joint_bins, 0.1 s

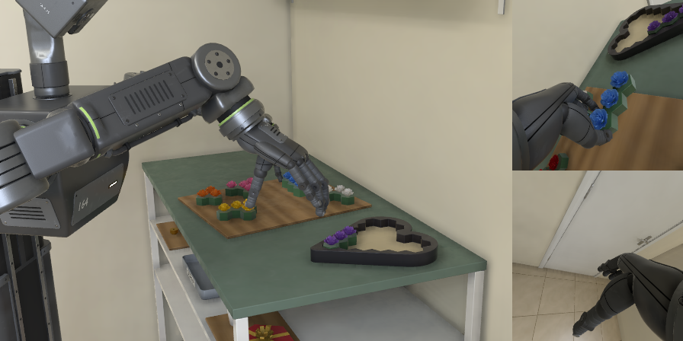R joints 113 57 -91 112 -102 81 -125, 524 -218 309, 0 0 -100, 100 0 0, 81, tips 13 -10 103, 18 89 104, 3 89 105, -11 90 102, -24 88 86. L joints 89 110 -102 102 90 -40 -4, 365 578 94, 0 1 -100, -99 -10 0, 18, tips 13 -18 104, 13 -59 105, 5 -37 54, -8 -34 49, -18 -34 44. Torso joints 681. Base. Camera 699 -1039 603, -24 93 -28, 97 24 -4

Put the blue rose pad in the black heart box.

128 128 128 128 128 128 128 255 128 128 128 128 128 128 128 128 128 128 128 128 128 128 128 128 121 129 127 132 125 121 10 128 128 128 128 128 128 128 128 128 128 128 128 128 128 128 128 128 128 128
